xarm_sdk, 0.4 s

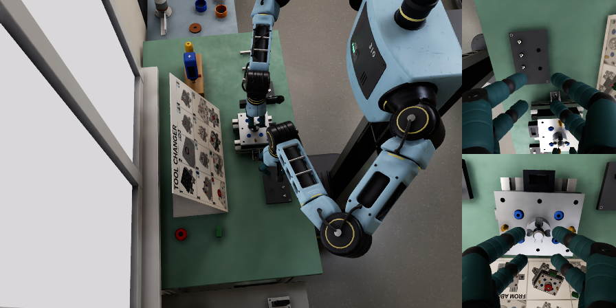R 376 -55 979, 1 1 -100, -4 100 1, 29, tips 18 -22 131, 19 22 131, -19 22 131, -19 -22 131. L 333 145 1017, 0 0 -100, 100 -8 0, 26, tips 19 21 131, 19 -21 131, -19 -21 131, -19 21 131. Base. Camera 482 577 2106, -1 -41 -91, -100 8 -2
right.set_servo_cartesian([376.0, -55.4, 979.1, 179.7, 0.6, -177.8])
right.set_gripper_position(217)
right.move_thumb(18.3, -22.5, 131.3)
right.move_index(18.6, 22.3, 131.4)
right.move_middle(-18.6, 22.2, 131.3)
right.move_ring(-18.6, -21.9, 131.1)
left.set_servo_cartesian([333.1, 145.1, 1016.7, -180.0, 0.0, 85.4])
left.set_gripper_position(197)
left.move_thumb(18.6, 20.9, 131.2)
left.move_index(18.6, -21.1, 131.0)
left.move_middle(-18.6, -20.9, 130.7)
left.move_ring(-18.6, 21.3, 130.9)
base.move(0.0, 0.0, 0.0)

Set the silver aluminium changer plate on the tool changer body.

right.set_servo_cartesian([376.0, -57.7, 982.0, 179.7, 0.5, -178.8])
right.set_gripper_position(260)
right.move_thumb(18.3, -27.5, 131.3)
right.move_index(18.6, 27.3, 131.4)
right.move_middle(-18.6, 27.2, 131.2)
right.move_ring(-18.6, -27.9, 131.1)
left.set_servo_cartesian([333.0, 145.0, 1016.7, -180.0, -0.1, 85.4])
left.set_gripper_position(200)
left.move_thumb(18.6, 21.1, 130.5)
left.move_index(18.6, -21.2, 130.9)
left.move_middle(-18.6, -21.0, 130.6)
left.move_ring(-18.6, 21.2, 130.7)
base.move(0.0, -0.1, 0.0)
